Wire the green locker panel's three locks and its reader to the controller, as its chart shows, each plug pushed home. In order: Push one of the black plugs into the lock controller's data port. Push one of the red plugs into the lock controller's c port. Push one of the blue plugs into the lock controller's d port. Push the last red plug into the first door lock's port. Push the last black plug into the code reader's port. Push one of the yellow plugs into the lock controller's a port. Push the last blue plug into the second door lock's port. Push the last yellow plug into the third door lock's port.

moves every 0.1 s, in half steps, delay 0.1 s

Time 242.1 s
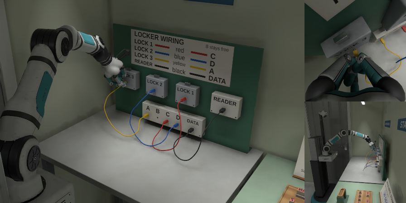C524 R466649634545580540462558428021t500520621i479506583m513513643r488511642l511514600e420573511

Rm503506499r497506499
Rt500507487m503505499r497505499
Rt500507486m503505501r496507501
Rm501503503r498506504
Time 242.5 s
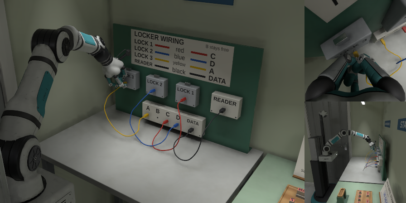C524 R467649634545580540462558428029t500520621i479506583m516519642r484517641l511514600e420573511

Rt500507489m499500502r501502503
Rm498500502
Rm499500502r501500502
Rt500507488
Rt500507487r500501502
Rt500507486
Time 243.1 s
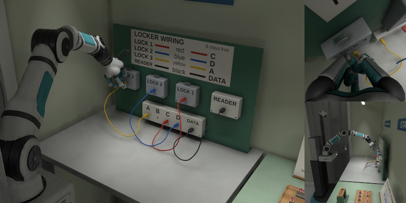C524 R467649634545579540462558428033t500520621i479506583m516521647r484522646l511514600e420573511

R495498490503500499500
R488498480506500496500t500507489
R487496478506500496500
R488496480503498497500
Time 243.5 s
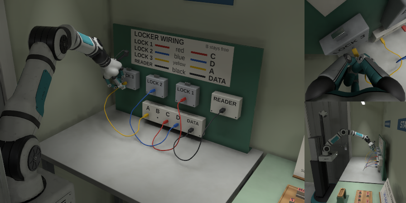C524 R465649632547578543463561430033t500520621i479506583m516521647r484522647l511514600e419570509

R494498489503498499500t500507488
R498498495t500507487
Rt500508486
Rt500508485
Rm496495500r504495500
